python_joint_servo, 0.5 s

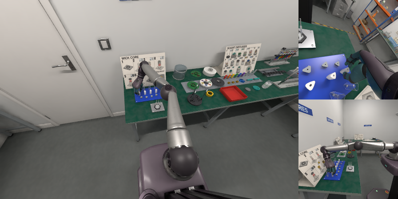R joints 6 89 82 24 -49 105 -115, 650 139 835, 0 0 -100, -73 68 0, 22, tips 15 28 124, 24 65 125, 6 65 125, -10 40 66, -21 39 59. Torso joints 639. Base. Head -9 52. Camera 18 143 1519, 61 -9 -79, -15 -99 0
arm.servo_j([0.103, 1.557, 1.427, 0.421, -0.856, 1.828, -2.014])
arm.gripper.move(0.022)
arm.move_thumb(0.015, 0.028, 0.124)
arm.move_index(0.024, 0.065, 0.125)
arm.move_middle(0.006, 0.065, 0.125)
arm.move_ring(-0.010, 0.040, 0.066)
arm.move_little(-0.021, 0.039, 0.059)
torso.move(0.639)
base.move(0.000, 0.000, 0.000)
head.move(-0.150, 0.901)

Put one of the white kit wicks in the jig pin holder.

arm.servo_j([0.084, 1.560, 1.424, 0.383, -0.858, 1.840, -2.031])
arm.gripper.move(0.009)
arm.move_thumb(0.015, 0.034, 0.124)
arm.move_index(0.024, 0.056, 0.125)
arm.move_middle(0.006, 0.058, 0.125)
arm.move_little(-0.021, 0.038, 0.059)
